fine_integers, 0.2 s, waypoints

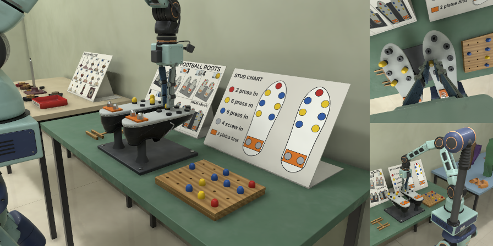R 531 58 168, 0 0 -100, 4 -100 0, 16. Base. Camera -37 -772 404, 58 76 -30, 79 -61 0
53141,5772,16832,-31369,-672,67,1605,0,0,0

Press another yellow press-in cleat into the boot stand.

53143,5805,16874,-31312,-656,59,2901,-3,64,0
